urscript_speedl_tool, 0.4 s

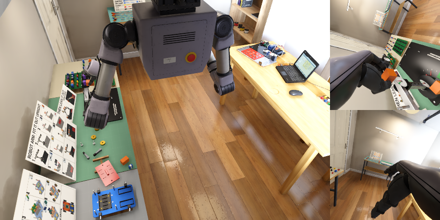R 171 700 1404, -37 86 35, -2 -38 92, 96, tips 15 -12 123, 26 105 124, 5 106 125, -16 106 122, -40 102 103. L -450 814 1105, -49 87 3, 10 9 -99, 20, tips 15 -29 124, 22 -65 125, 5 -65 125, -12 -42 56, -28 -39 51. Base. Camera 1947, 0 69 73, 100 0 0

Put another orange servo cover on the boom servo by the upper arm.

speedl(in_tool([0.000, 0.000, 0.000, 0.00, 0.00, 0.00]), a=5) # right
rq_move(0) # right
set_thumb([0.000, 0.000, 0.000]) # right
set_index([0.000, 0.000, 0.000]) # right
set_middle([0.000, 0.000, 0.000]) # right
set_ring([0.000, 0.000, 0.000]) # right
set_little([0.000, 0.000, 0.000]) # right
speedl(in_tool([-0.075, -0.088, 0.033, 0.00, -0.07, -0.37]), a=5) # left
rq_move(240) # left
set_thumb([0.000, 0.000, 0.000]) # left
set_index([0.000, 0.000, 0.000]) # left
set_middle([0.000, 0.000, 0.000]) # left
set_ring([0.000, 0.000, 0.000]) # left
set_little([0.000, 0.000, 0.000]) # left
set_base([0.000, 0.000, 0.000])
